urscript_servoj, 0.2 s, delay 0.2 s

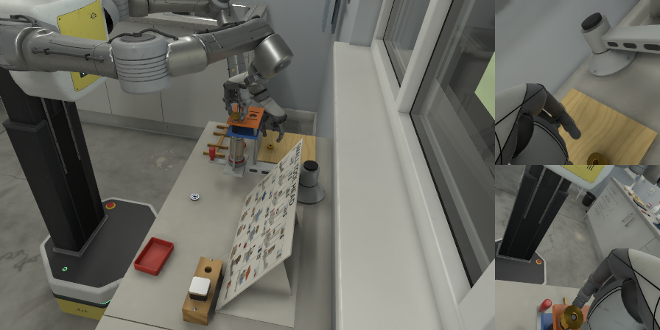R joints 91 39 -76 82 134 -87 -89, 596 -46 291, 0 0 -100, -85 52 0, 15, tips 15 29 134, 16 72 136, 7 48 68, -11 47 60. L joints 78 54 -115 98 24 -28 91, 691 202 70, 0 0 -100, -94 34 0, 28, tips 14 -20 134, 17 -81 135, 7 -47 80, -11 -44 71. Torso joints 728. Base. Camera 779 -954 816, -12 78 -61, 98 19 5
servoj([1.5821, 0.6786, -1.3345, 1.4325, 2.3352, -1.5252, -1.5474]) # right
rq_move(217) # right
set_thumb([0.015, 0.029, 0.134]) # right
set_index([0.016, 0.072, 0.136]) # right
set_middle([0.007, 0.048, 0.068]) # right
set_ring([-0.011, 0.047, 0.060]) # right
servoj([1.3535, 0.9505, -1.9991, 1.7085, 0.4167, -0.4890, 1.5951]) # left
rq_move(187) # left
set_thumb([0.014, -0.020, 0.134]) # left
set_index([0.017, -0.081, 0.135]) # left
set_middle([0.007, -0.047, 0.080]) # left
set_ring([-0.011, -0.044, 0.071]) # left
set_torso([0.728])
set_base([0.000, 0.000, 0.0000])

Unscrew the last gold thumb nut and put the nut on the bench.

servoj([1.6490, 0.9299, -1.5169, 1.8200, 2.1804, -0.8411, -0.7247]) # right
rq_move(208) # right
set_thumb([0.015, 0.025, 0.134]) # right
set_index([0.016, 0.075, 0.136]) # right
set_middle([0.007, 0.048, 0.074]) # right
set_ring([-0.011, 0.045, 0.066]) # right
rq_move(186) # left
set_base([0.000, 0.000, -0.0003])
